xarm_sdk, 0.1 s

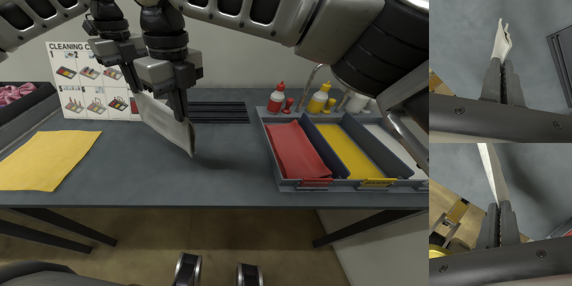R 384 125 1027, 0 0 -100, 84 -55 0, 4. L 492 293 1029, -1 1 -100, 84 -54 -1, 4. Base. Head 8 46. Camera 120 11 1220, 69 10 -72, 14 -99 0
right.set_servo_cartesian([384.1, 125.3, 1026.5, -179.8, -0.1, 56.9])
right.set_gripper_position(31)
left.set_servo_cartesian([492.5, 292.9, 1028.5, -179.6, -0.1, 57.3])
left.set_gripper_position(31)
base.move(0.0, 0.0, 0.0)
head.move(8.0, 45.9)

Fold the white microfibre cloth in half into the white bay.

right.set_servo_cartesian([383.2, 125.1, 1026.6, -179.8, 0.1, 56.7])
right.set_gripper_position(0)
left.set_servo_cartesian([492.5, 292.8, 1028.5, -179.6, -0.3, 57.2])
left.set_gripper_position(0)
base.move(0.0, 0.0, -7.0)
